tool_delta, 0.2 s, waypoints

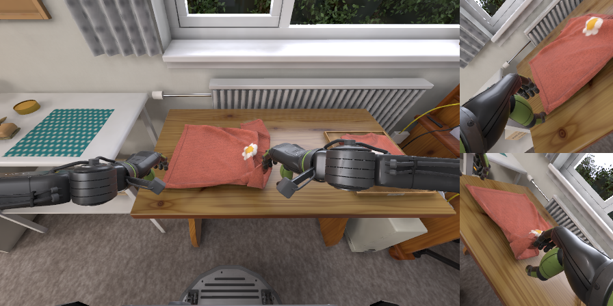R 122 411 282, -6 99 12, -43 -14 89, 46, tips 15 16 124, 21 77 125, 4 77 126, -13 78 122, -28 80 109. L -212 452 302, 1 99 17, -13 17 -98, 46, tips 15 -17 124, 21 -78 125, 4 -78 125, -12 -78 122, -28 -80 109. Base. Head 0 49. Camera 512, 0 75 66, 100 0 0

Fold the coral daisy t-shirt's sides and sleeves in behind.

R491502486501499503501t500499500i500501500m500500500r500499499l500499500 L497500487498500500501t500500500i500500500m500500500r499500500l500501500 B500500500
